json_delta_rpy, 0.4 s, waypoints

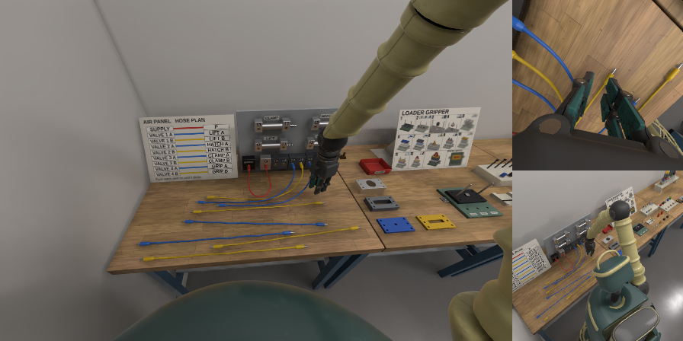R 618 -195 92, 3 -5 -100, -89 -46 0, 24. Head 6 43. Camera 133 8 610, 73 7 -68, 10 -100 0

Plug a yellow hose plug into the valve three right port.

{"arm": {"position": {"x": -26.7, "y": 7.7, "z": -22.9}, "rotation": {"roll": -0.1, "pitch": 0.2, "yaw": -16.1}}, "head": {"pan": -0.1, "tilt": -0.1}}
